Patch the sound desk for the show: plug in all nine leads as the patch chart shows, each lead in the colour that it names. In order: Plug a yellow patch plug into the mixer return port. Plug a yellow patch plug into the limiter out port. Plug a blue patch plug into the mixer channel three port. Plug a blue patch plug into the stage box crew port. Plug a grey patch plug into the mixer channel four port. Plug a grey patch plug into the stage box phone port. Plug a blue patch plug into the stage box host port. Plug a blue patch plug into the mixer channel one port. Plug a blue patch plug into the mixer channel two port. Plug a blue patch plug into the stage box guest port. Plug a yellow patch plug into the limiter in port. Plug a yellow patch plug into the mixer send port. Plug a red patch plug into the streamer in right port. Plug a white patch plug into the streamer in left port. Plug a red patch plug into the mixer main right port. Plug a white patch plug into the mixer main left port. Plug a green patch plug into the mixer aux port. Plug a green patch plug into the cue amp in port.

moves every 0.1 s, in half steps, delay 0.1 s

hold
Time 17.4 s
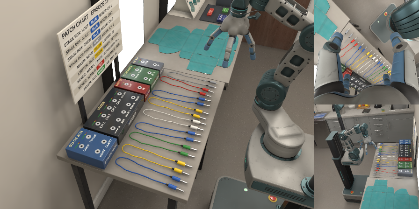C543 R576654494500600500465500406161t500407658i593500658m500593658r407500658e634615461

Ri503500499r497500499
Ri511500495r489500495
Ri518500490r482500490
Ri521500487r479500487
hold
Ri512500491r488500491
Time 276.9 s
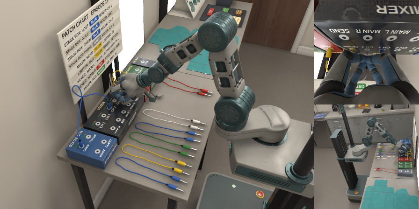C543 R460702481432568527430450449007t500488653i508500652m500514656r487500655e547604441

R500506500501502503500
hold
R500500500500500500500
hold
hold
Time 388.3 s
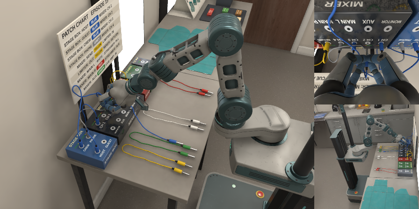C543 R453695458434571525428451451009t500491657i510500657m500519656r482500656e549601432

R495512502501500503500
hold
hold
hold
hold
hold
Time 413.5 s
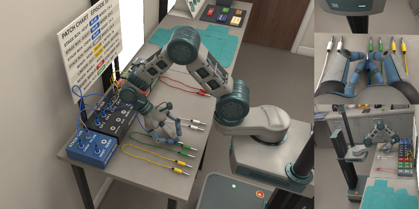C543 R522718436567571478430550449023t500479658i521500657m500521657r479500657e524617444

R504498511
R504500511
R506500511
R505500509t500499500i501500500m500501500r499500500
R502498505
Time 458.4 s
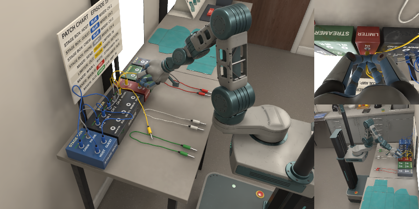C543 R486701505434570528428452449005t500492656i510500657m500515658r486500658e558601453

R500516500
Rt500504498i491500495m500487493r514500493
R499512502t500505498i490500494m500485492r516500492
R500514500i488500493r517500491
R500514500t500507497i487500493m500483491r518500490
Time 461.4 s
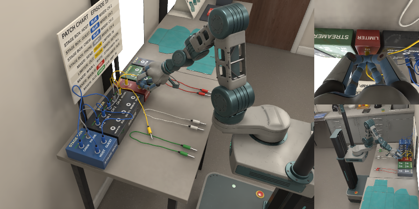C543 R486704505434570527428453449005t500492656i510500657m500515658r486500659e557602455

R500494500
R500494500
hold
Rt500505497i490500494m500485492r516500491
Rt500506496i488500493m500484491r517500490
R500494500m500483491r518500490
Rt500501499i494500496m500489494r511500493
Rt500490501i506500499m500501497r498500497
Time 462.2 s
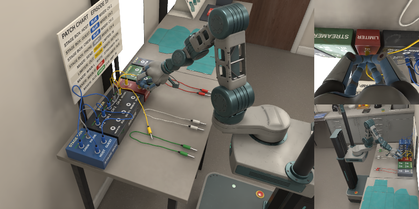C543 R486704505434570527428453449004t500492655i510500656m500515658r487500659e557602455

Rt500484502i514500501m500509499r489500499
Rt500484502i515500501m500511499r488500499
Ri512500502m500509501r489500501
Rt500497501i505500501m500504501r495500501
Rr499500500
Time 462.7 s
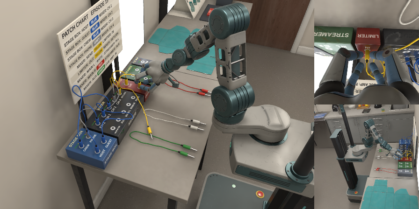C543 R486703505434570528428453449033t500474658i526500658m500526658r474500658e558601454

hold
R503500499
R508496497
R524484491497500496500
R543472485494500495500e528488449
R559458477493500492500
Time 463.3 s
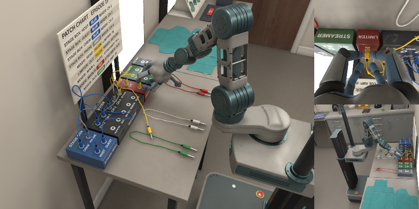C543 R490701504435571527428453450033t500474658i526500658m500526658r475500657e560600452

R568454472493502492500e537488420
R555464482487502490500
R534474485481502489500
R517486488475504486500
R509490486471506486500
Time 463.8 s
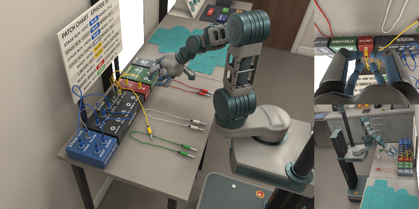C543 R503692498442579519423453457033t500474658i526500658m500526658r475500657e567598436

R502490481472508485500
R499492479472508485500
R497494474472508485500
R494494471473508483500
R491494467474508481500
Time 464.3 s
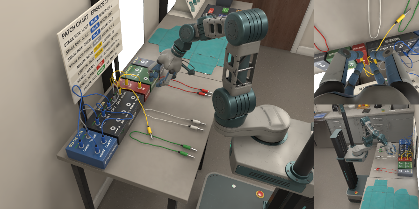C543 R504690491455589501414456475033t500474658i526500658m500526658r475500657e566598438

R489496466474508481500
R490498464474510481500
R490498464474510481500
R489498462475510482500
R488498464476508480500
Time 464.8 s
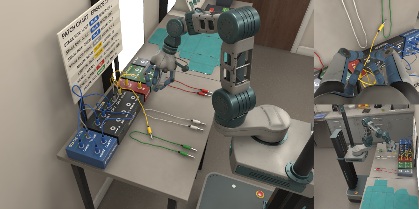C543 R502689481471594482405469493033t500475658i526500658m500526658r475500657e562599444

R490498464477508478500
R491500467477510478500
R493504468477512478500
R495508469477514478500
R494514471479514479500
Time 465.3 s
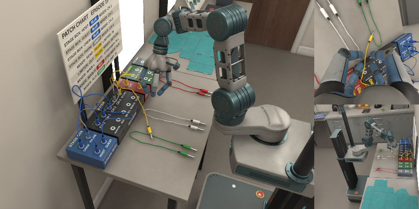C543 R500689471487593464401489507033t500475658i526500658m500526658r475500657e556602452

R493518468480514477500
R493524468480514477500
R493528468482514478500
R494532466482514476500
R493536463483514474500
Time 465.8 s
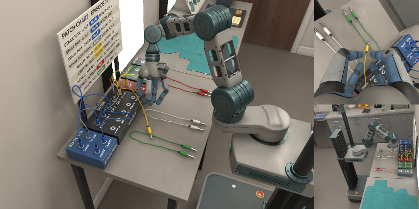C543 R498695462501586449403513520033t500475658i526500658m500526658r475500657e547607462

R492540465483512474500
R491542467483512474500
R491544467484512473500
R491544467486512474500
R493536472490508480500
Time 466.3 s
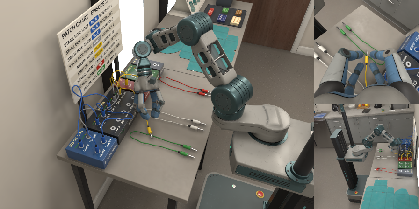C543 R496706452516576437413541527033t500475658i526500658m500526658r475500657e535618472

R496524480493506486500
R498512490
hold
hold
hold
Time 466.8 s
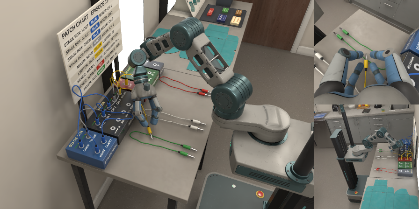C543 R496710449520571433418549528033t500475658i526500658m500526658r475500657e529625476

R502502501
R503506499
R503508499500502500500
R501510498
R501512498500502500500
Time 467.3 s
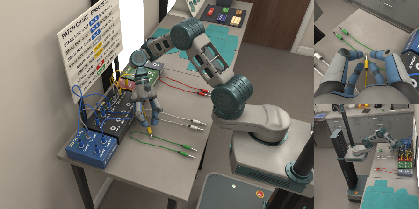C543 R496711448519571433418549528033t500475658i526500658m500526658r475500657e529625475

R500512500i499500500m500499500
R500510500
R500510500500502500500
R503510499
R503510499498502499500
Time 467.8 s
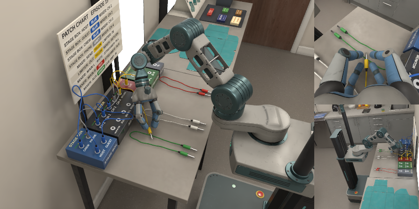C543 R496715448519571432418550529032t500475658i525500658m500525658r475500657e529626475

R500510500
R500510500500502500500
R500508500
R501508498
R500508500
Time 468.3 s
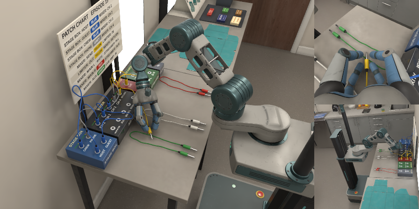C543 R496717448518570431419550530032t500475658i525500658m500525658r475500657e529627476

R500508500
R500506500
R500506500
R500506500
R500506500
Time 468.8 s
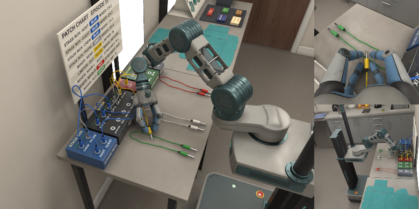C543 R496719448518570431419550530032t500475658i525500658m500525658r475500657e528627476

R500506500
R500500500
Rm500502500r499500501
hold
Rm500501500
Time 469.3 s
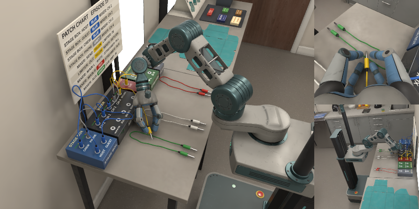C543 R496720448518571431419550530031t500475658i525500658m500525657r475500657e528628476

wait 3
R500502500t500506499i495500500m500496500r504500500
R500504500r505500500
R500504500t500506500i495500500m500496500
Rt500505500i495500500m500501500r499500500
R500502500t500505500i495500500r499500500
Rt500505500i495500500
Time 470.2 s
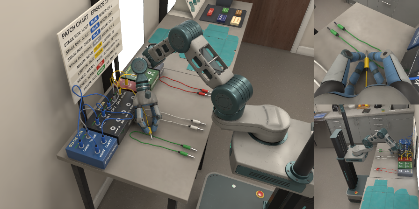C543 R496720448518571431419550530021t500482658i519500658m500521657r479500657e528628476

R500502500t500505500i495500500
Rt500505500i495500500
Rt500505500i495500500
Rt500505500i494500500
Rt500505500i494500500
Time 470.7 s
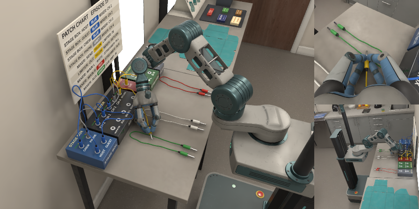C543 R496720448518571431419550530014t500489658i513500658m500522657r479500657e528628476

Rt500502499i496500498m500500501r501500500
Rt500505497i492500495m500495499r506500498
Rt500508495i488500492m500491496r510500496
Rt500509495i486500492m500490495r511500495
Rt500508495
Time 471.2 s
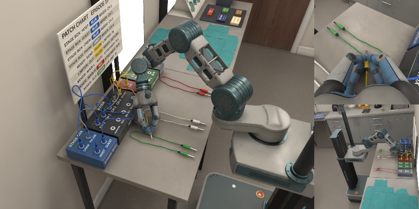C543 R496720448518571431419550530011t500491658i511500658m500520657r480500657e528628476

Rr510500495
hold
hold
hold
hold
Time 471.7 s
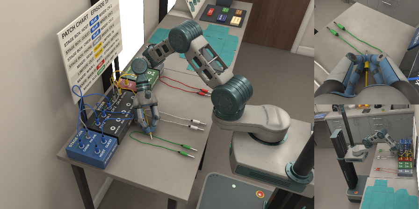C543 R496720448518571431419550530010t500492657i510500658m500520656r481500656e528628476

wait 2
R500494500
R500488500
R500480500
R499476502
R497472501503500504500
R497472501505498509500
